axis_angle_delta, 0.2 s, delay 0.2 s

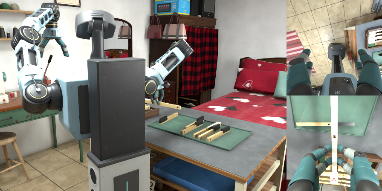R 360 -526 121, 0 -1 -100, -36 93 -1, 7, tips 19 -11 131, 19 12 131, -19 12 131, -19 -11 131. L 475 60 429, 0 0 -100, 0 -100 0, 112, tips 19 66 131, 19 -66 131, -19 -66 131, -19 66 131. Base. Camera -874 406 520, 81 -54 -23, -56 -83 0

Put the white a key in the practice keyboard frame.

right position: 1.9 2.8 0.0; rotation: 0.02 0.01 1.00 20.2; gripper: 0.0; thumb: 0.0 1.2 -0.5; index: 0.0 -1.8 -0.9; middle: 0.0 -1.8 -0.9; ring: 0.0 1.8 -0.9
left position: 0.0 0.0 0.0; rotation: -0.91 -0.37 -0.20 0.1
base: 0.0 0.0 0.0
